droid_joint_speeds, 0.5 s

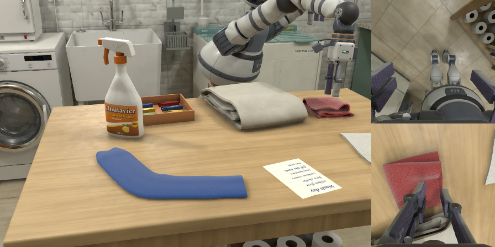R joints 152 -3 -43 60 28 -76 -65, 517 -399 932, 2 -15 -99, 51 -85 14, 26. L joints 156 31 97 103 -45 -108 82, 287 102 1061, 0 0 -100, 0 -100 0, 120. Torso joints 380. Camera 773 -1603 1296, -52 76 -39, 83 56 0

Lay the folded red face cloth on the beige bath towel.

[-0.31, -0.07, -0.17, -0.52, 0.16, -0.44, 1.37, 0.58, 0.00, 0.00, 0.00, 0.00, 0.00, 0.00, 0.00, 0.00, 0.000]
